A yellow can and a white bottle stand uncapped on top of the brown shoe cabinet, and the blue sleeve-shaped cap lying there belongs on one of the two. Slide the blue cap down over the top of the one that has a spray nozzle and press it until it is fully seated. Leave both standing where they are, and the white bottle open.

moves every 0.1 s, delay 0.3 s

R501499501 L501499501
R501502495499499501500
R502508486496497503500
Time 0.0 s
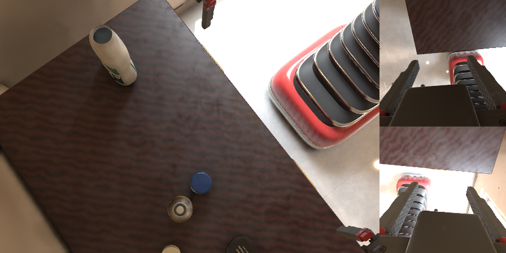C580 R502689346500600500441500581080e539627377 L578690224500600500441500580080e620628249

R503516472492493505500
R504524458489490508500e510534492 Le498498500
R505524455488490508500e511538490 Le498498500
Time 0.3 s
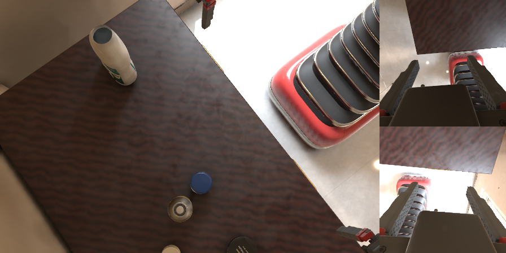C580 R501690345500600499440500580080e540628377 L578690224500600500441500580080e619628249

R504519460489492508500e510534492
R504514469490494506500e509529493
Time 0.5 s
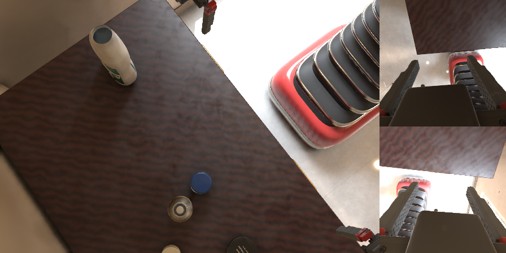C580 R502692342498600497439501579080e540630376 L578690224500600500441500580080e619628249

R503510474492495506500e511531488 L502499501
R503510476492496505500e512541479
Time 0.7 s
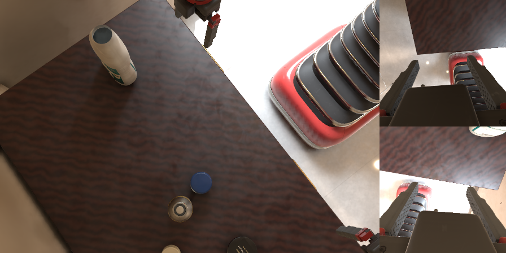C580 R502696335494599491434503575080e542636375 L578689224500600500441500580080e619628249

R503509477493496505500e515543472
R504514474492496505500e519546465
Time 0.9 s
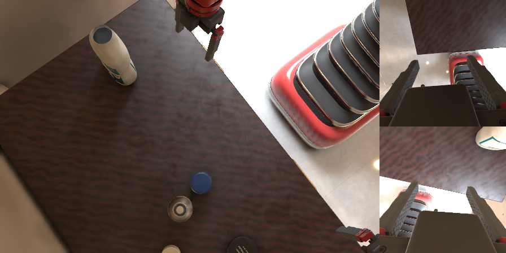C580 R502699329491598485431504572080e544640374 L578690223500600500441500580080e619627249

R505518467490495506500e525547460
R507521460488494507500e530547457
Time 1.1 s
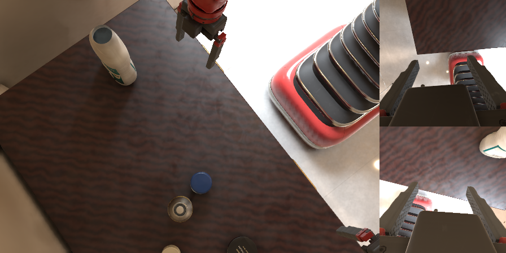C580 R503701324488597480428506569080e547650369 L578689224500600500441500580080e620628249

R509525453486494509500e536548455
R511528446483494511500e540552454
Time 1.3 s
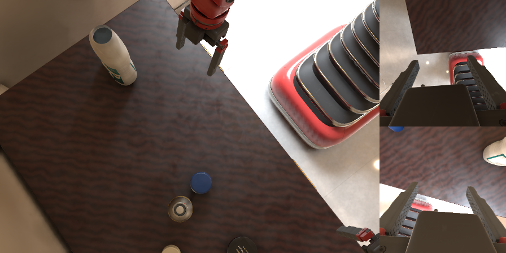C580 R503703320486596475427507567080e550657363 L578690223500600500441500580080e620628249

R512530442482495513500e542556455
R512531441481496514500e543558463
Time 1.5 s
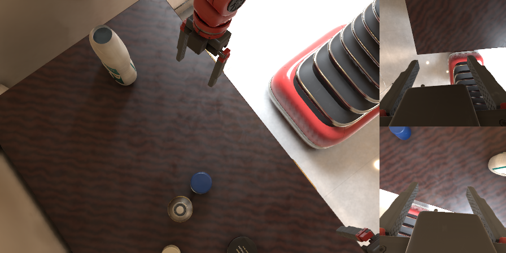C580 R504706313483593468424509564080e555664356 L578690223500600500441500580080e620628249

R514531443481499515500e546560470 Le497498499
R515531444480501516500e549559477 Le497499500
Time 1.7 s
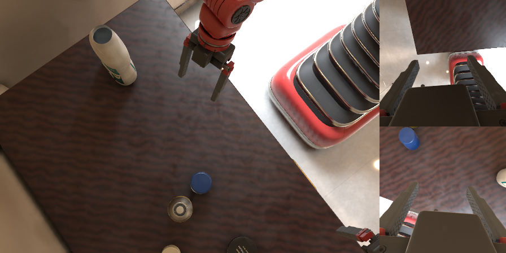C580 R505710304479588458421511561080e562672349 L578690223500600500441500580080e620628249

R516533448482504517500
R518536451484507517500
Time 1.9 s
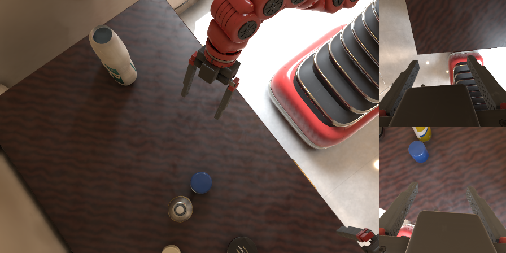C580 R506714297476584451420511558080e565677346 L578690223500600500441500580080e620628249

R518537457489510516500
R518538464494511514500
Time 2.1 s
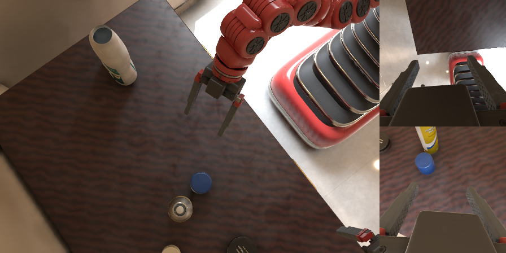C580 R509721286468574441418511557080e577690341 L578690223500600500441500581080e619628249

R516531473498509511500
R513524480500507508500
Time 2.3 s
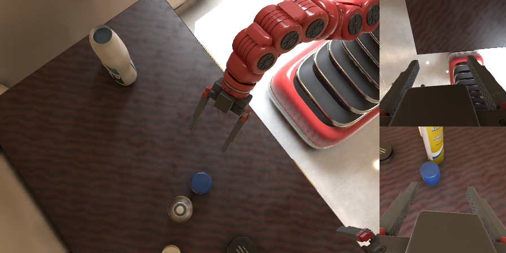C580 R511727278461566436420509559080e586697338 L578690223500600500441500580080e620628249

R509514488
hold
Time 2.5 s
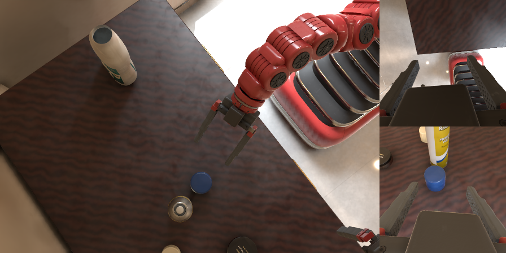C580 R514733272452562437423505563080e592702336 L578690223500600500441500580080e620628249

R502501498499501502500
hold
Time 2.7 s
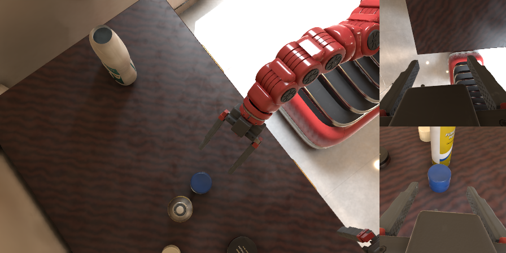C580 R516737269448560439425501566080e596704335 L578690223500600500441500580080e620628249

R500499501
hold
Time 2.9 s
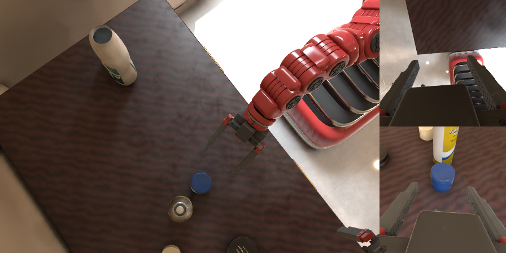C580 R517738268447559440426500567080e596705335 L578690223500600500441500580080e619628249

R499501500
R495505496500500500500
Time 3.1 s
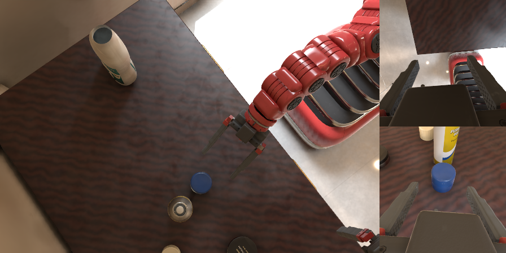C580 R517739268446559440426500567080e597705335 L578690223500600500441500580080e619628249

R490511491
R485517485
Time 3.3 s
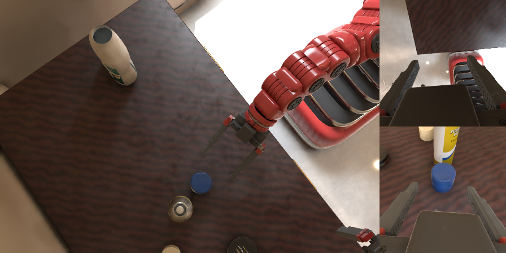C580 R517739268446559440426500567080e597705335 L578690223500600500441500580080e619628249

R483521482
R481522481
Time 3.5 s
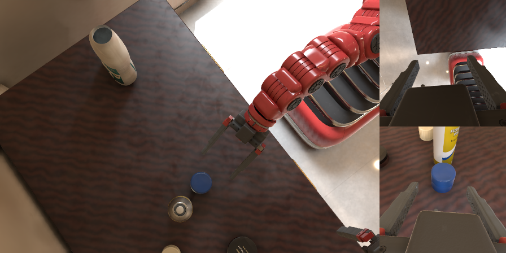C580 R516739267446559440426500567080e596706335 L578690223500600500441500580080e619628249

R482519482
R483515484
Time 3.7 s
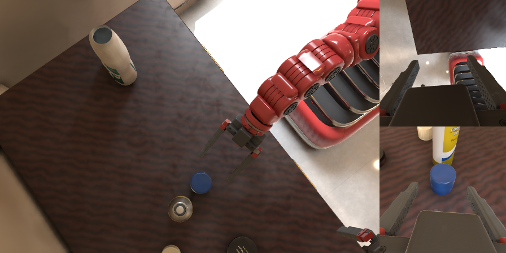C580 R514742265445559440426500567080e593706335 L578690223500600500441500580080e619628249

R486512487
R489509490
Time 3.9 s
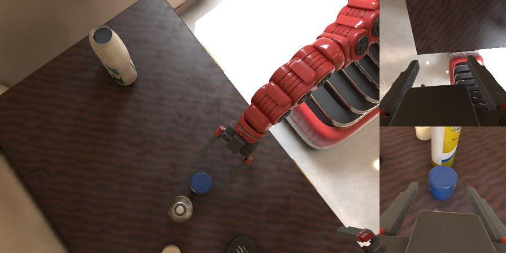C580 R511746262445559440426499567080e587707335 L578690223500600500441500580080e620628249

R491504492
hold
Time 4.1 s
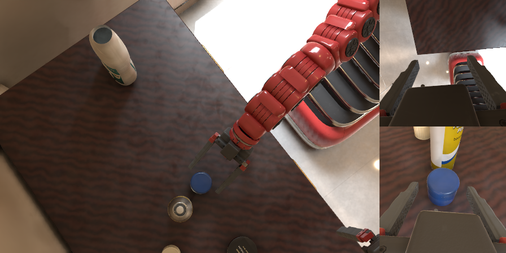C580 R508748258445559440426499567080e581706335 L578690223500600500441500580080e620628249

hold
R500498500
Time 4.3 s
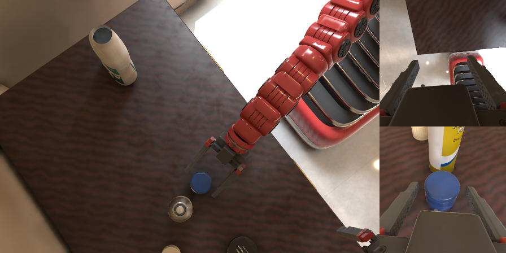C580 R505750256445558440426500567080e576705334 L578690223500600500441500580080e620628249

hold
hold
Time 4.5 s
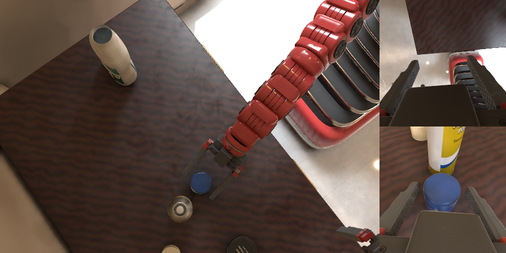C580 R504751255445559440426500567080e575704334 L578690223500600500441500580080e620628249

hold
hold
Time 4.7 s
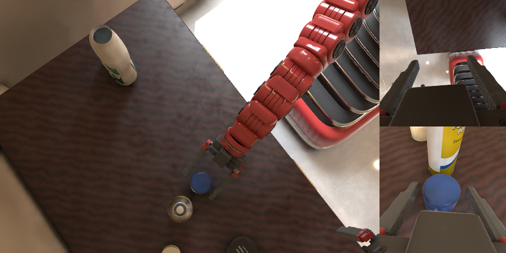C580 R504751255446559440426500567080e574704334 L578690223500600500441500580080e620628249

R501497502
hold
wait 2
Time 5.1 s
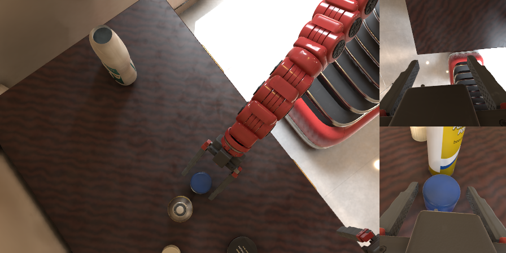C580 R504751255446559440426500567080e574704334 L578690223500600500441500580080e620628249

R501498501500500500460
R501498501500500500460
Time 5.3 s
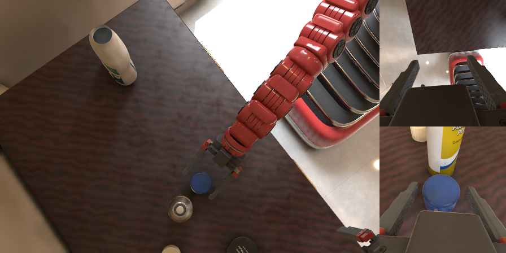C580 R504751255446559440426500567080e574704334 L578690223500600500441500580080e620628249

R501498501500500500460
R501499501500500500460
R501499501500500500490
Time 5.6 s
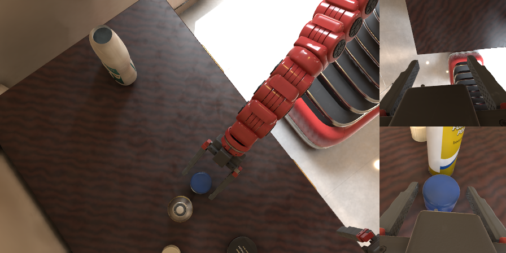C580 R504751255446559440426500567070e575704334 L578690223500600500441500580080e620628249

R501499501500500500490
R501498501500500500490
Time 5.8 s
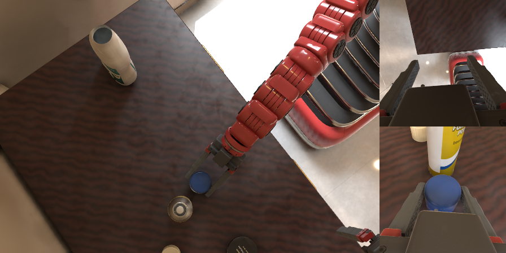C580 R504751255446559440426500567055e575704334 L578690223500600500441500580080e620628249

R501491502
R501481502
R501465503
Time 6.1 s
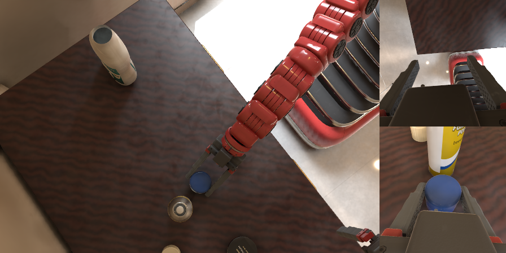C580 R505751255446559440426500567055e575704334 L578690223500600500441500580080e620628249

R502451503
R504440504
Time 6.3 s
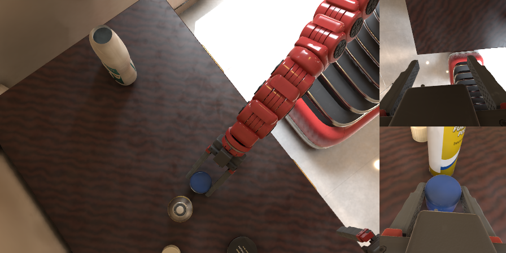C580 R505749255446559440426500567055e575703334 L578690223500600500441500580080e620628249

R505435506
R506431506
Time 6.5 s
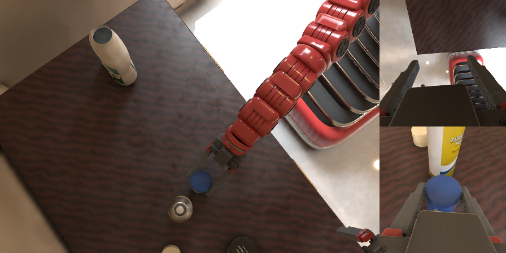C580 R505742255446559440426500567055e577701334 L578690223500600500441500580080e620628249

R504429505500500500500
R500430499
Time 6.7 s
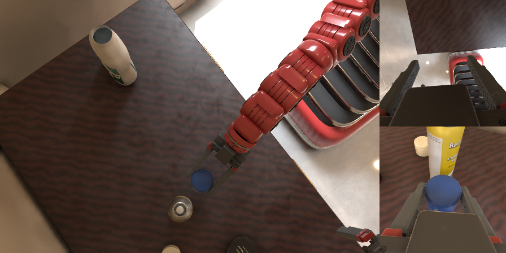C580 R505735256446559440426500567055e578700333 L578690223500600500441500580080e620628249

R495434492501499500500
R487445482e466453495
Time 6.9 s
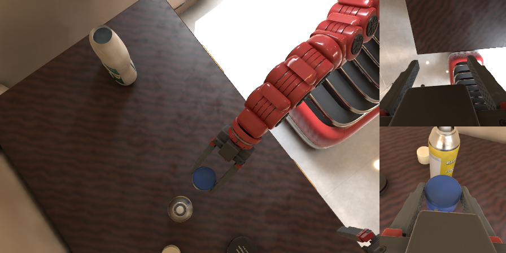C580 R506724257446558440426500567055e580695332 L578690223500600500441500580080e620628249

R480457475e456452496
R479475476e457459498
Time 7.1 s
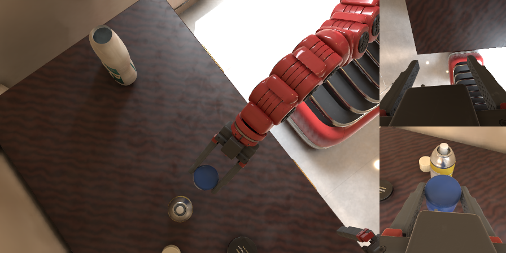C580 R506713257446559440426500567055e580690330 L578690223500600500441500581080e619628249

R481486480e465468498
R487493489e476479499
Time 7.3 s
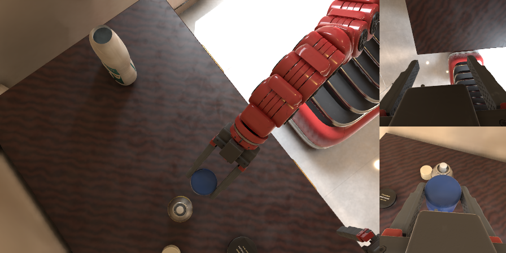C580 R503703252446559440425499567055e573679328 L578690223500600500441500580080e620628249

Re485488500
hold
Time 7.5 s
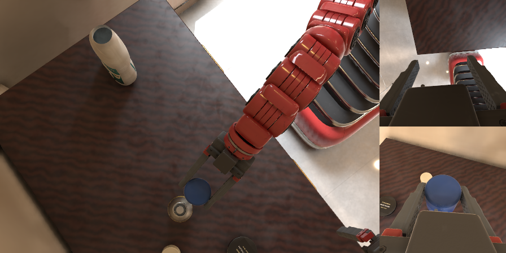C580 R500700248446559440425499566055e567673327 L578690223500600500441500580080e620628249

hold
hold
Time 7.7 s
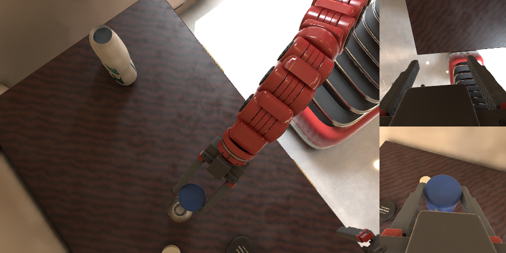C580 R498700247446559440425499566055e565672327 L578690223500600500441500580080e620628249

hold
R496500495
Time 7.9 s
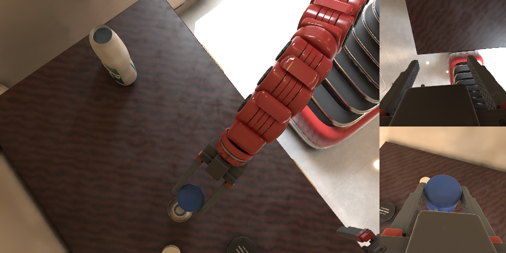C580 R498700246446559440425500566055e564671328 L578690223500600500441500580080e620628249

R491500489
R487504484
R486508484
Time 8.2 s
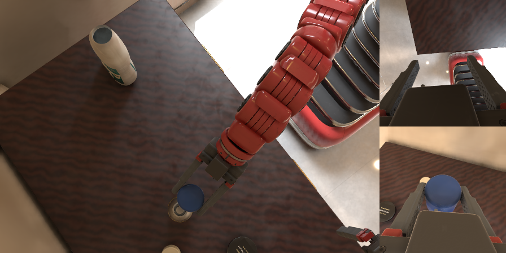C580 R498700246446559440425500566055e564671328 L578690223500600500441500580080e620628249

R489514489
R493517494
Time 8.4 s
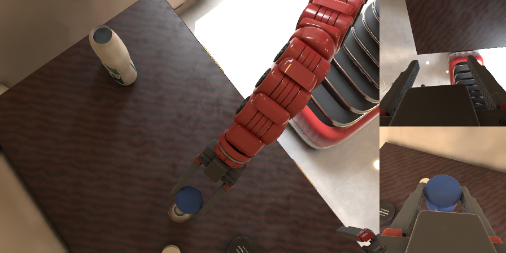C580 R497700245446559440425500566055e562669327 L578690223500600500441500580080e620628249

R497518499
R500516501
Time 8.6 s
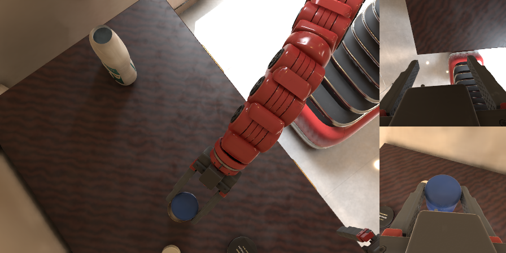C580 R494702242446559440425499566055e559665325 L578690223500600500441500580080e620628249

R500513502
R501510501
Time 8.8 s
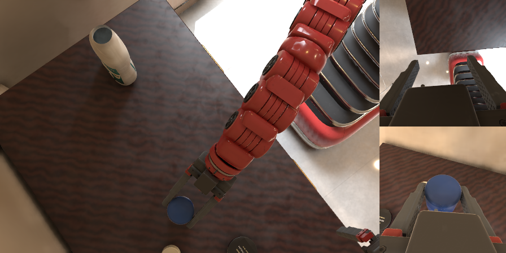C580 R492705240446559440425500566055e558663323 L578690223500600500441500580080e620628249

R502508501
R501506502
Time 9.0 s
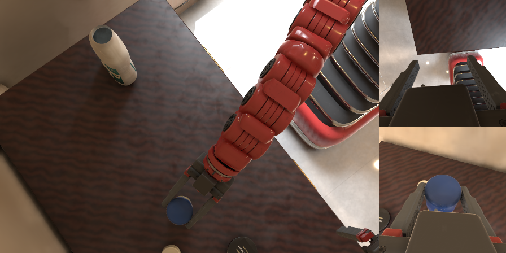C580 R492708240446559440425500566055e557663323 L578690223500600500441500580080e620628249

R501508502
R500510501
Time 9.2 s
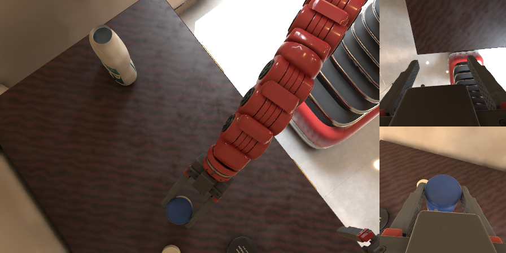C580 R492709240446559440425500566055e557664323 L578690223500600500441500580080e620628249

hold
hold
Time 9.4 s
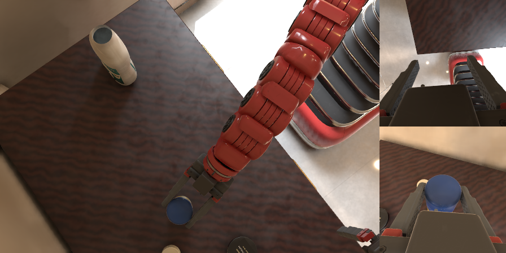C580 R492710240446558439425500566055e558665323 L578689223500600500441500580080e620628249

hold
hold
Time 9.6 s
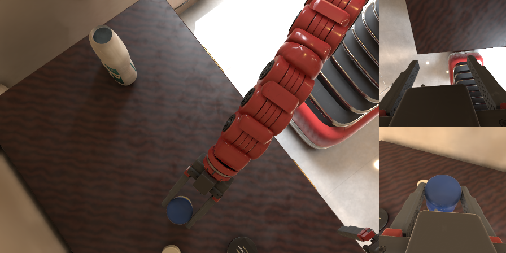C580 R492710240446558439425500566055e557664322 L578689224500600500441500580080e619628249

R501506501
R501502502
